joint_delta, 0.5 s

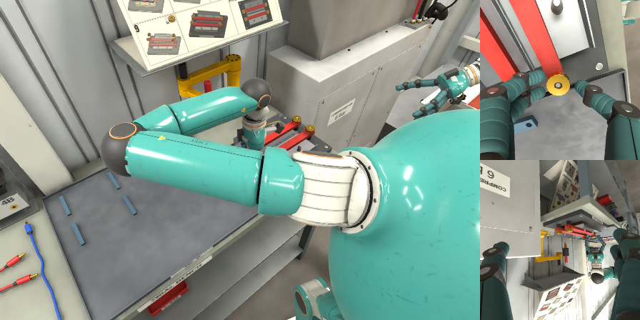R joints 13 59 27 120 111 -80 -137, 398 -284 151, 26 79 -56, -95 31 0, 126, tips 0 -75 146, 12 74 147, -12 74 147. L joints 76 82 -54 136 -93 87 -110, 360 240 72, 0 0 -100, -100 4 0, 37, tips 0 28 146, 12 -27 147, -12 -26 146. Torso joints 412. Base. Camera -146 431 683, 64 -20 -74, -29 -96 0

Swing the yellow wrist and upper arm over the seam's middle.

Rt500500500i500500500m500500500 L517513517502533513496501t500500500i500500500m500499501
